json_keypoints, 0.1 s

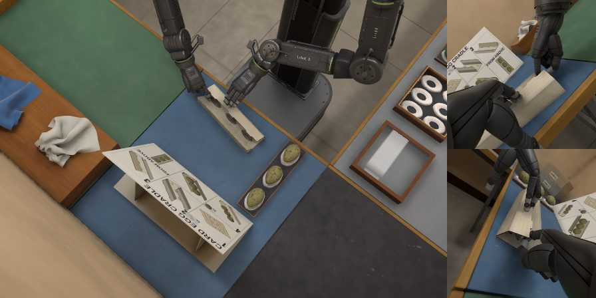R 415 -108 8, 1 2 -100, 36 93 2, 0, tips 28 66 79, 24 92 102, 5 34 54, -8 32 49, -18 31 46. L 359 13 39, 21 -3 -98, -97 15 -21, 80, tips 12 7 104, 18 -85 106, 4 -87 105, -11 -86 102, -23 -85 87. Base. Camera 890 391 1419, -24 -20 -95, -64 77 1
{"right": {"points": [414.7, -110.7, 127.7, 411.9, -117.1, 7.5, 419.0, -98.4, 8.0], "thumb": [27.6, 65.7, 79.4], "index": [24.1, 92.2, 101.9], "middle": [4.7, 33.6, 53.8], "ring": [-8.2, 31.9, 49.0], "little": [-18.3, 31.4, 45.6]}, "left": {"points": [333.8, 17.1, 156.3, 310.8, 20.7, 28.4, 407.4, 5.9, 49.7], "thumb": [12.5, 7.1, 104.1], "index": [17.6, -84.5, 105.7], "middle": [3.6, -86.5, 105.1], "ring": [-10.6, -86.2, 102.1], "little": [-23.1, -85.3, 87.2]}, "base": [0.0, 0.0, 0.000]}

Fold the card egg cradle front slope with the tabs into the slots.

{"right": {"points": [415.5, -110.7, 121.8, 411.8, -119.6, 1.7, 418.8, -100.9, 1.8], "thumb": [27.6, 65.5, 79.2], "index": [23.3, 81.9, 104.9], "middle": [4.9, 32.9, 54.2], "ring": [-8.2, 32.0, 49.0], "little": [-18.3, 31.6, 45.2]}, "left": {"points": [333.8, 17.1, 152.0, 310.0, 20.8, 24.1, 407.0, 5.6, 45.0], "thumb": [12.5, 7.2, 104.1], "index": [17.7, -85.8, 105.7], "middle": [4.1, -86.3, 105.5], "ring": [-10.8, -85.5, 102.0], "little": [-23.0, -84.8, 87.3]}, "base": [0.1, 0.0, 0.000]}
